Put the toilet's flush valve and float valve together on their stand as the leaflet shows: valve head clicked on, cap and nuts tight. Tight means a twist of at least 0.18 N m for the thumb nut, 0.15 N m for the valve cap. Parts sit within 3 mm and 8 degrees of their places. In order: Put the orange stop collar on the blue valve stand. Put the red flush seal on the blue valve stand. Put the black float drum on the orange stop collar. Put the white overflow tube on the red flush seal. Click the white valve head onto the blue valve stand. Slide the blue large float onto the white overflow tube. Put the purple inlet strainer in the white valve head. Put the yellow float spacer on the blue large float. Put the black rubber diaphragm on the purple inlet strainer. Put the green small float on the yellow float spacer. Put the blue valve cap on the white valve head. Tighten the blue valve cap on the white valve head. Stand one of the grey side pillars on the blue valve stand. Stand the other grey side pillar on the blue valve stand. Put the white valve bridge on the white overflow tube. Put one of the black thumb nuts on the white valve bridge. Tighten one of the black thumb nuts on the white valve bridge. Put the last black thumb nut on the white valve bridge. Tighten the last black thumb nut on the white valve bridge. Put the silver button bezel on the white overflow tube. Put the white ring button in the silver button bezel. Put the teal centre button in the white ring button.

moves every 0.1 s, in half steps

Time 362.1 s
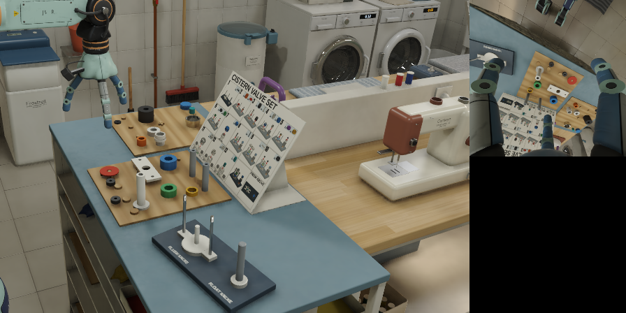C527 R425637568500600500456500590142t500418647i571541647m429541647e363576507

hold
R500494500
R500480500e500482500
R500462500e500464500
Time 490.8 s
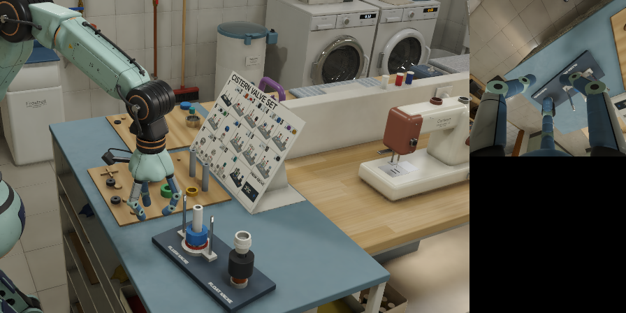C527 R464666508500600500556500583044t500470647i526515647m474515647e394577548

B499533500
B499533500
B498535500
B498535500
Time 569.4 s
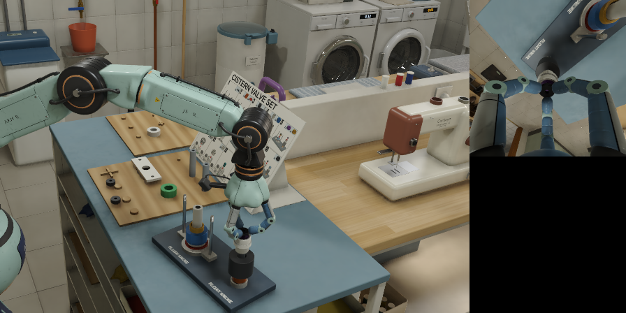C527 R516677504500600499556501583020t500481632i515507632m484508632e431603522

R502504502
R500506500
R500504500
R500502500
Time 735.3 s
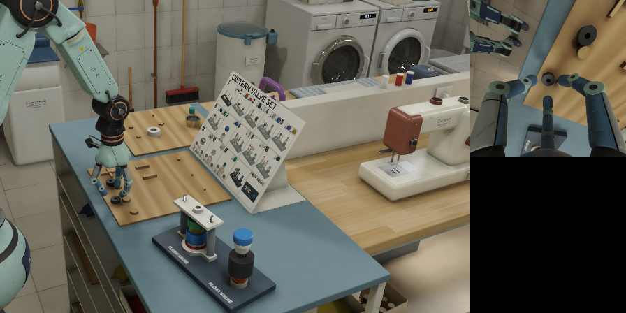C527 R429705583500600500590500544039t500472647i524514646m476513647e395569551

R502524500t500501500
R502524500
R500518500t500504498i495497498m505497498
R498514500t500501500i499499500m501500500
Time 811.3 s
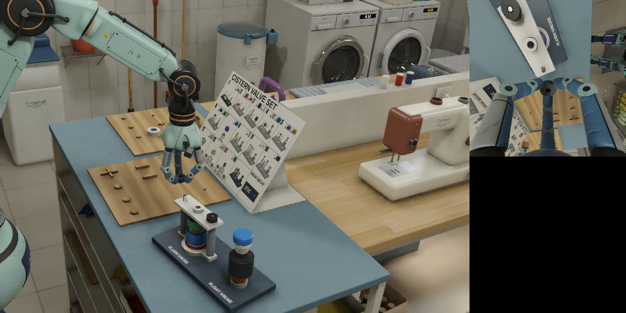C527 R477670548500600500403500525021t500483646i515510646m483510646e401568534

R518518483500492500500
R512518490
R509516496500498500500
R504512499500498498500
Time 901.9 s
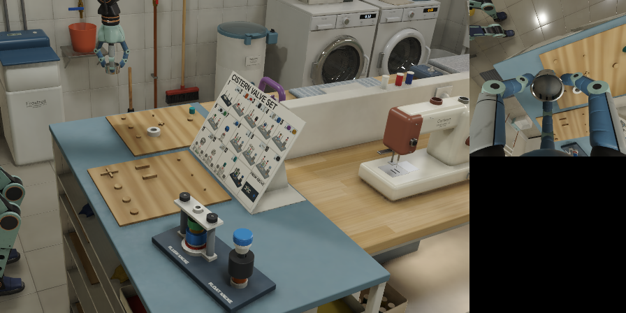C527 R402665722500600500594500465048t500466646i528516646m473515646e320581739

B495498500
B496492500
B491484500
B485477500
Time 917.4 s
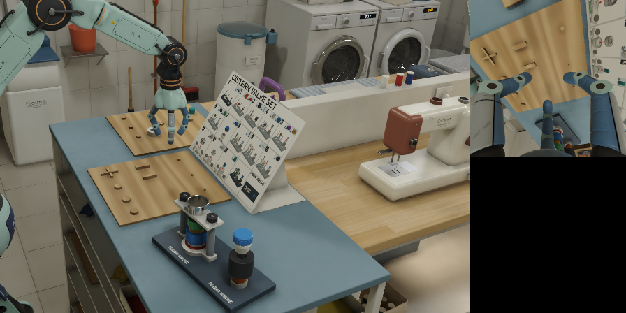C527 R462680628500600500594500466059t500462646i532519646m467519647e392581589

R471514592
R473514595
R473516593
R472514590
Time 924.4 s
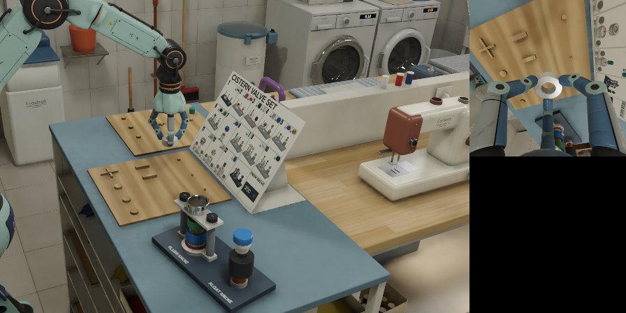C527 R464679617500600500594500466040t500473646i525515646m476514646e392579585

R535482407
R531480408
R529480408
R530480410
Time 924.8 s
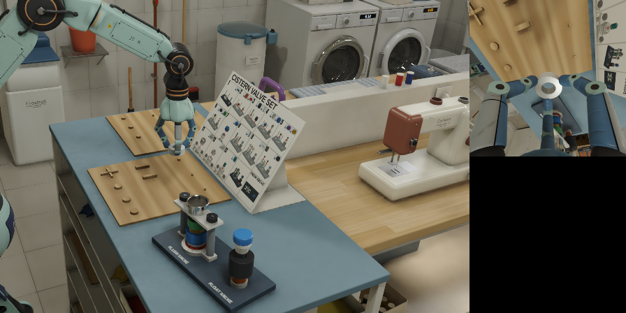C527 R471675596500600500594500466040t500473646i525515646m476514646e393578576

R530480410
R528482412
R531482408
R533482407
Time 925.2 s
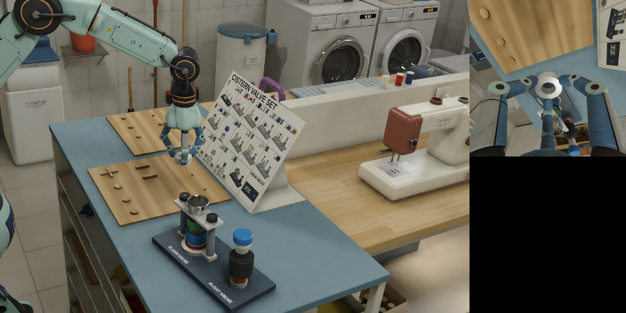C527 R477671576500600500594500466040t500473646i525515646m476514646e395579569

R533484409
R530486410
R525488415
R522490421
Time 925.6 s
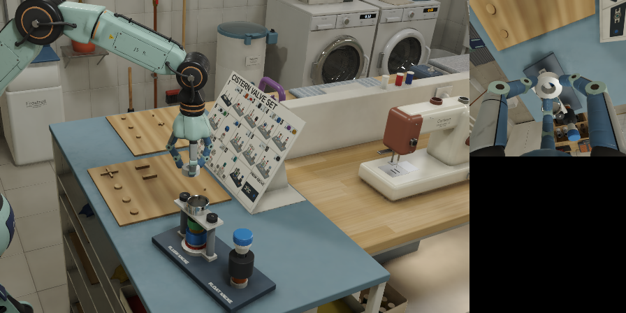C527 R483668556500600500594500466040t500473646i525515646m476514646e400582561

R518492430
R516496438
R514500448
R516504452
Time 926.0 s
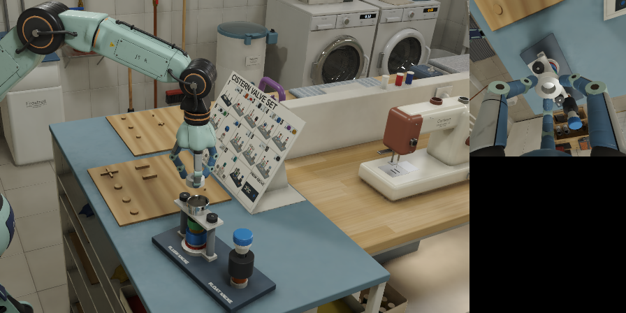C527 R486667542500600500594500466040t500473646i525515646m476514646e403585555

R514508462
R510514471
R505518483
R502520492
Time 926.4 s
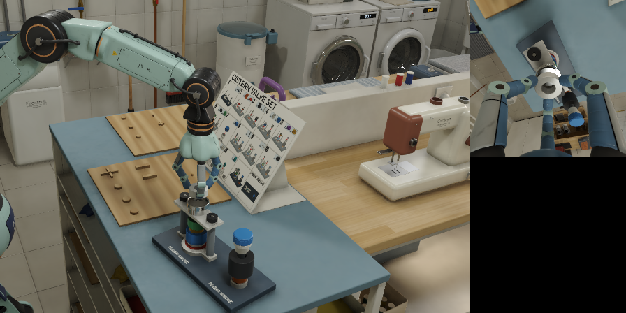C527 R489669536500600500594500466040t500473646i525515646m476514646e405588552

R498516498
R500510500
hold
hold
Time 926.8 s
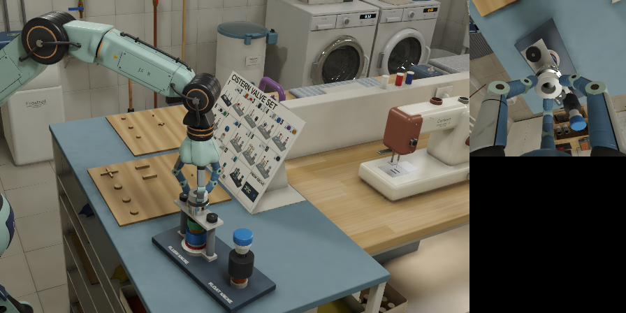C527 R489672535500600500594500466040t500473646i525515646m476514646e406589552

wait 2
R500502498i487491495
R500504498
R500504500
R500504500
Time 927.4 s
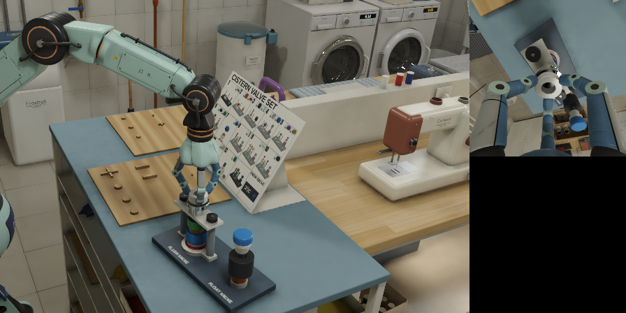C527 R489672535500600500594500466040t500473646i525514646m476514646e406589551

R500504500
R500506500
R500506500
R500504500
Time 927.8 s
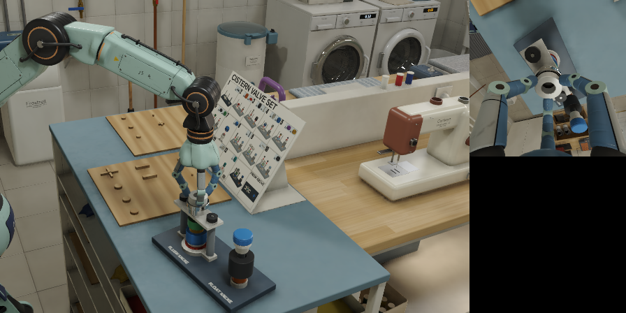C527 R489674535500600500594500466040t500473646i525514646m476514646e406589551

R500504500
R500506500
R502506500
R502506498
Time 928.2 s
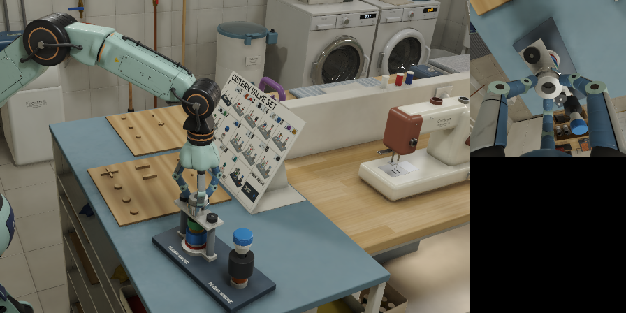C527 R489675535500600500594500466040t500473646i525514646m476514646e407589551

R500506498
R500506500
R500500500
hold
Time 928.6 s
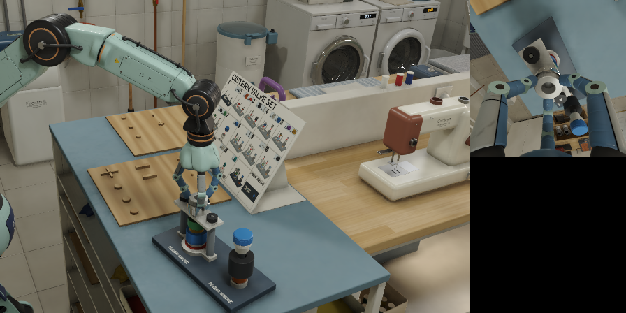C527 R489675535500600500594500466039t500473646i525514646m476514646e407590551

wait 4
R498502502
Rt500508497i489494496m509494496
Rt500503499i496498499m503498499
Rt500499500i501500500m499501500
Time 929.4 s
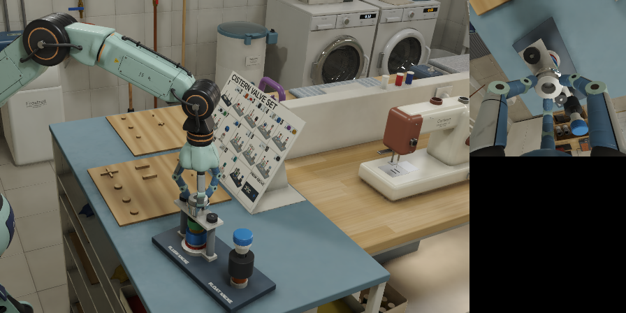C527 R489675535500600500594500466040t500473646i525515646m476514646e406589551

Rt500497500i503501500m498502500
Rt500496500i504502500m497502500
R500502500
Rt500498500i501501500
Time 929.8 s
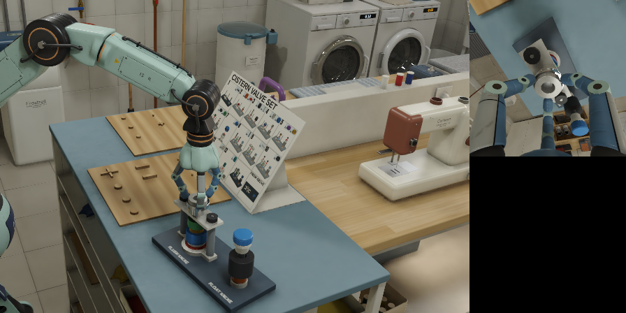C527 R489675535500600500594500466047t500469646i528516646m473516646e407589551

Rt500498500m498501500
hold
Ri500500501
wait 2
R500496500
R500490500
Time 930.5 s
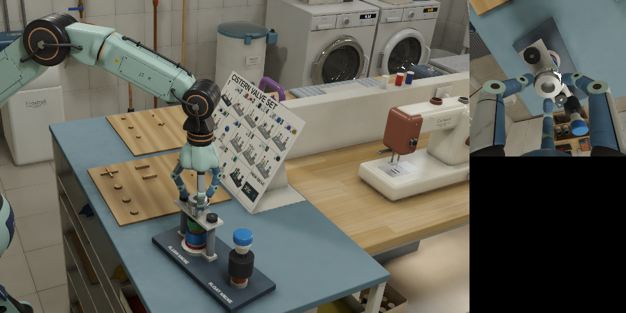C527 R489675535500600500594500466051t500467646i529517647m471517646e407589551

R500482500
R500476500i499500500
R500470500t500503499i495497498m504497499
R498468500t500504500i496498500m503498500
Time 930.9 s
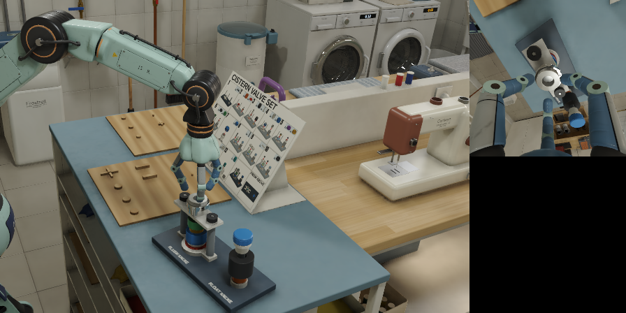C527 R489669535500600500594500466047t500468646i526515646m472516646e405588552

R498474500m503498500
R498480500t500503501m503498501
R500486498t500502500i496498499m503498500
R500492498t500501500i499499500m501499500
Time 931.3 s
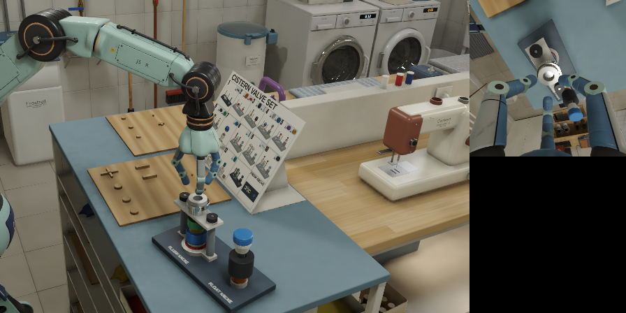C527 R488665535500600500594500466040t500472646i524514646m476514646e404587552

R500496500t500504499i494496498m505497498
Rt500500501i501500500m500500501
Rm499500501
Rt500499500i503502501m498501501
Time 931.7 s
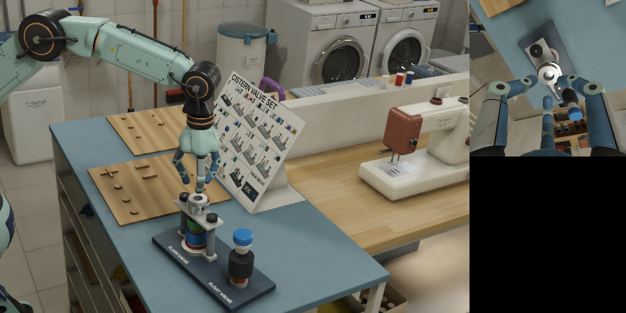C527 R488665535500600500594500466038t500472647i523513646m477513647e404587552

hold
B500501500
B500503500
B500505500
B500507500
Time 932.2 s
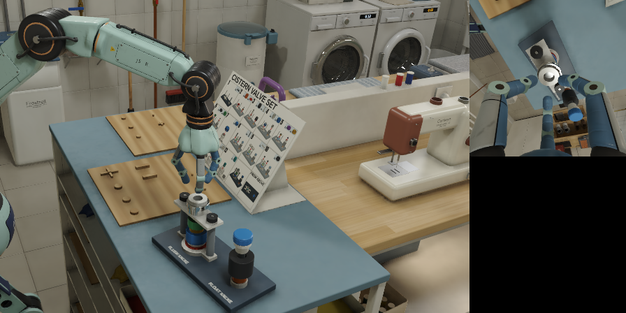C527 R488665536500600500594500466039t500473646i524514646m476514647e404587553

B499509500
B499511500
B499513500
B499515500
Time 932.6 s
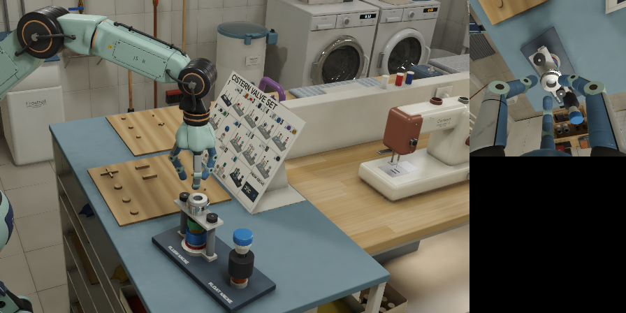C527 R486665540500600500594500466039t500473646i524514646m476514647e402587557

B499517500
B500518500
B499520500
B499522500
